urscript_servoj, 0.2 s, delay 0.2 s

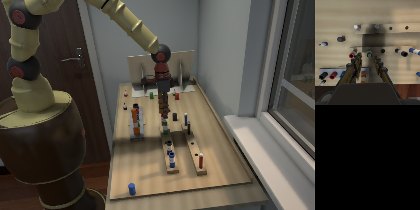R joints 8 21 33 85 0 41 -8, 618 -78 151, 0 0 -100, 0 -100 0, 39. Torso joints 274. Base. Camera 526 -1025 732, 6 87 -49, 99 -10 -7
servoj([0.1328, 0.3615, 0.5717, 1.4864, -0.0006, 0.7170, -0.1354])
rq_move(180)
set_torso([0.274])
set_base([0.000, 0.000, 0.0000])

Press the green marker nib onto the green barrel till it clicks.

servoj([0.0125, 0.3757, 0.5606, 1.4661, -0.0009, 0.7381, -0.0148])
rq_move(191)
